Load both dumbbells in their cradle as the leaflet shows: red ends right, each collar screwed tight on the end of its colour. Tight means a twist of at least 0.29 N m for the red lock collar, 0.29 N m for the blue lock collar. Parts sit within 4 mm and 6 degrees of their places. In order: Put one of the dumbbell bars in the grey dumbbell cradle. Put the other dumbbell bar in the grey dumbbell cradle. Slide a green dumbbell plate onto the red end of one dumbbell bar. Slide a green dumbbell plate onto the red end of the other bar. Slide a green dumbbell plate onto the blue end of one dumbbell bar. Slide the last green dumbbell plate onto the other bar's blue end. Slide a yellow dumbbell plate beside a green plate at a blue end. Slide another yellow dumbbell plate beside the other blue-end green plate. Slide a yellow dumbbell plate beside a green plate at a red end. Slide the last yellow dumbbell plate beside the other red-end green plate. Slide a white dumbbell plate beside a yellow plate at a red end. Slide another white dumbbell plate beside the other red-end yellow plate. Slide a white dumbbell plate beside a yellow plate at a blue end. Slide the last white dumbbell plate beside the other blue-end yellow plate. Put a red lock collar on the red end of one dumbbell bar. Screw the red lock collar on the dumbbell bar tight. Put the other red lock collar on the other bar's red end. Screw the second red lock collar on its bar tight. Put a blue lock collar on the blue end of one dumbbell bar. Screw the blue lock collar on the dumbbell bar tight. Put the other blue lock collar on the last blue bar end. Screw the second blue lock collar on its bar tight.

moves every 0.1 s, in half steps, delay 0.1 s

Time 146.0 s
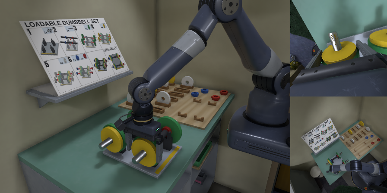C522 R498610392499600499417500556110e554496411

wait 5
R496502497
R496498497
R496492497
R496486497
R496478497
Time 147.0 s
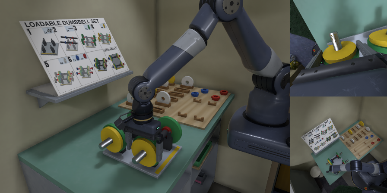C522 R499609391499600499417500556110e555495411

R496470497
R496460499
R494450499500502500500
R494448501500504500500
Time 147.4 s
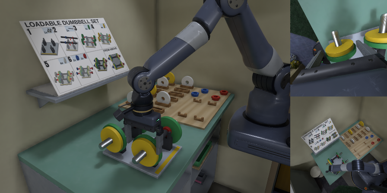C522 R499601391499600499417500556110e558492411

R491450505500508498500
R490454513500514498500
R489460519500518498500
R489468523500522500500
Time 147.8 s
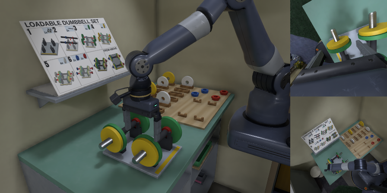C522 R497589393500600499422500563110e562488414

R488474525502526500500
R488480527502526498500
R488482525500526498500
R489484523500522500500
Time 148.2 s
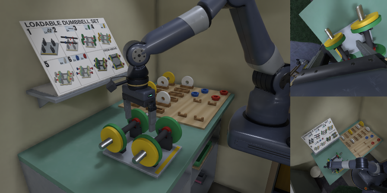C522 R496583399500600500435500576110e564486417

R489488519500518500500
R492494511500512500500
R495498507500508498500
R495500503
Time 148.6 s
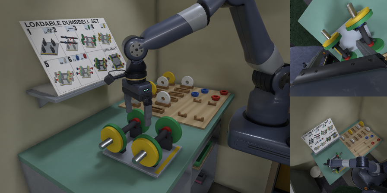C522 R495580402500600500445500583110e564485419

hold
hold
hold
B500497500
B501487500
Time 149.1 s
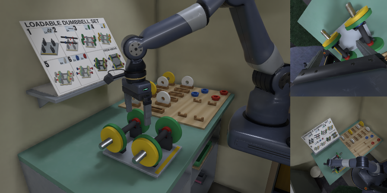C522 R494580402501600500446500584110e564485419

B501473500
B502459501
B502449500
B503444499
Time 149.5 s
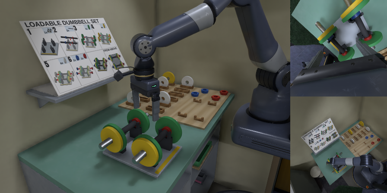C522 R502580411500600501445499584110e570485428

B503441500
B503440502
B502446502
B502454501
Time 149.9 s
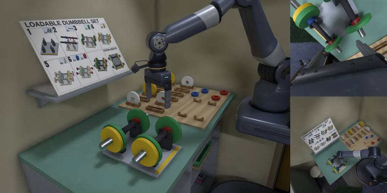C522 R515580435501600500445500584110e583485451

B501466500
B500480500
hold
hold
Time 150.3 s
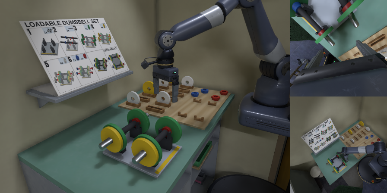C522 R522580446500600500445500584110e590486464

hold
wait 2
R498502502
hold
hold
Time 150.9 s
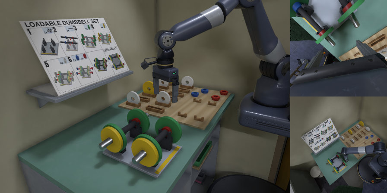C522 R521580445501600500445500584110e591485463

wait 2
R497504506500504500500
R498504514500508500500
R498504524500514500500
R497504532500520500500
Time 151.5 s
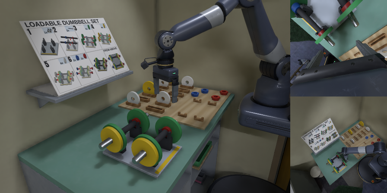C522 R522580446500600500447500585110e591485464

R498506542500526502500
R500508553500530502500
R501506559500534500500
R499506559500536500500
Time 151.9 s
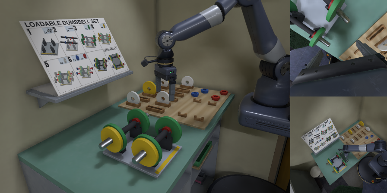C522 R522581455499600500464500593110e592484468

R499504559502538502500
R499504559502536502500
R499506561500536500500
R499508561500536500500
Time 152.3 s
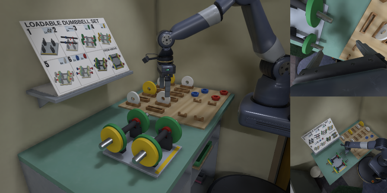C522 R523581468498600501491499600110e593483473

R499508559500538502500
R499506559500536502500
R499506561502536500500
R499508561502536500500
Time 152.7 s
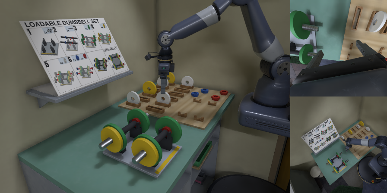C522 R523582481497600500519500598110e593483478

R499508559500536502500
R501508561500536502500
R501508561500536500500
R499508559502536500500
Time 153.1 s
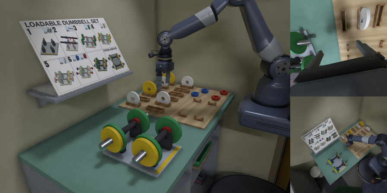C522 R524583492497600501542500591110e593484484

R499508559502536500500
R497506560500538502500
R493506560500538502500
R491508557500536502500
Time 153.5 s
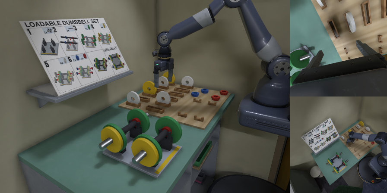C522 R524585506497600503568501573110e592485489

R489510557500536502500
R486508556499536504500
R482510554499536504500
R480510554499536504500
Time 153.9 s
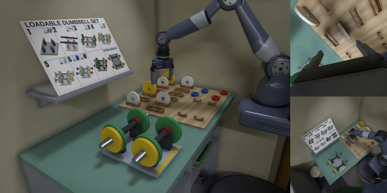C522 R523586517496600503584502555110e590488495

R480510556497536504500
R480508556497536504500
R482508556499536504500
R480508554499536504500
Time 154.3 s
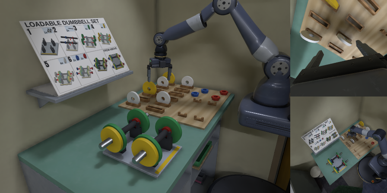C522 R520588530493600503596506527110e587492501

R482510556499536504500
R481510558497536504500
R482510556497536504500
R479510558500536502500
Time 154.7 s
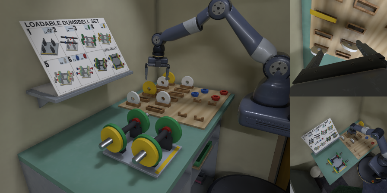C522 R517589542491600504600509499110e585497507

R479510558500536502500
R479510558499536504500
R480508556499536504500
R480510554499536504500
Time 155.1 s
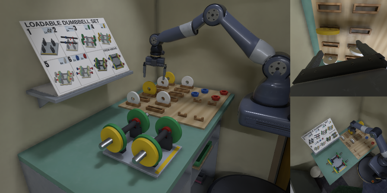C522 R513591554490599505595511472110e582504513

R480514552499532504500
R481520544499526504500
R481526534500520502500
R484532526500514502500
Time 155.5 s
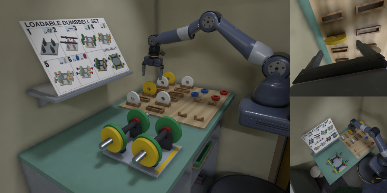C522 R510593565489599507586513450110e580512519

R485538518
R486540510500502500500
R489538504
R491530505
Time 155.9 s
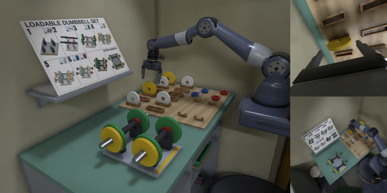C522 R509599568489599507582513445110e577518521

R491522505
R491514505
R491508503
hold
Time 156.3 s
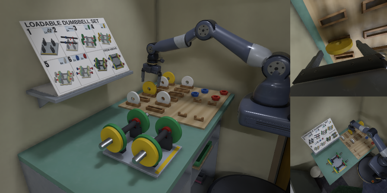C522 R508605569489599507582513444110e576521522

hold
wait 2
R493504505
R493502507
hold
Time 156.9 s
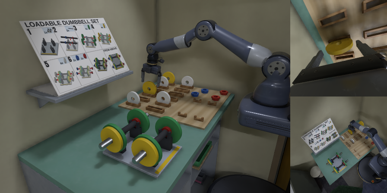C522 R508605569489599507582513444110e576521522

hold
R493504503
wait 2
R493506505
R493510505
R493516505
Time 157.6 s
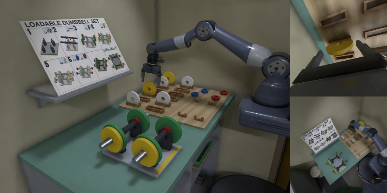C522 R508605569489599507582513444110e576522522

R491520503
R491524503
R491526505
R491526507
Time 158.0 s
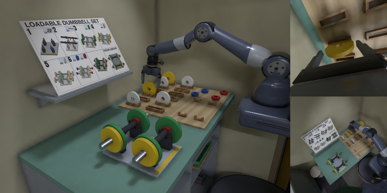C522 R508609569489599507582513444110e576524523

R491526505500502502500
R491526505
R491526505500500500500
R491524505
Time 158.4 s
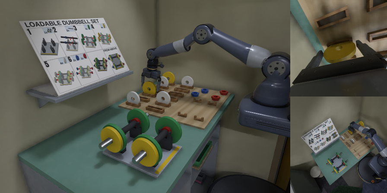C522 R508613570488599507582514444110e575526524

R491520503
R491514503
R491510503
hold
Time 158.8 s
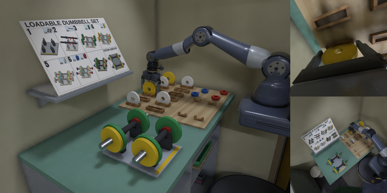C522 R507617570488599507582514444110e574529524

hold
R493504505500500500460
R493504505500500500460
R493504503500500498460
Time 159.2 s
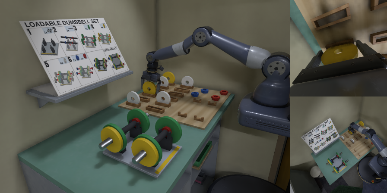C522 R507618570488599507582514444106e574529524

R493504503500500498490
R493504503500500500490
R493504503500500500490
hold
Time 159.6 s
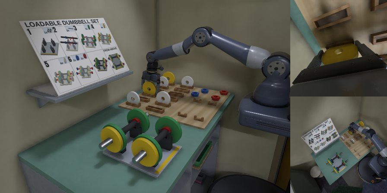C522 R507618570488599507582514444103e574529524

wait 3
R493502503
R491498503
R492490501
R492482501
R491472503
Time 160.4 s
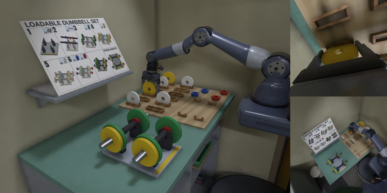C522 R507617570489599507582513444103e574529524

R493468503
R498456500
R503452494
R506452489
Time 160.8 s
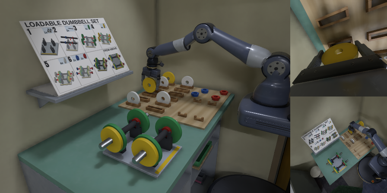C522 R508609569488599507582514444103e575525523

R511452483
R517446478
R520444473498500500500
R520448463498500498500
